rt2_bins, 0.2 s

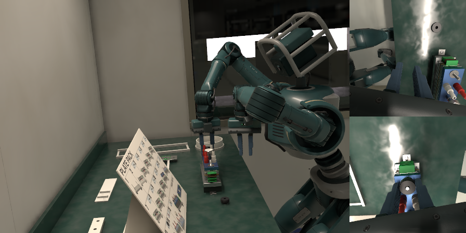R 386 -78 896, 0 0 -100, -99 -15 0, 29. L 261 124 936, 0 0 -100, 97 -23 0, 22. Base. Camera 461 1409 1365, 3 -98 -21, -100 -1 -8

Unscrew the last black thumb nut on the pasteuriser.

0 128 128 128 128 128 129 255 128 128 128 128 128 128 205 128 128 128
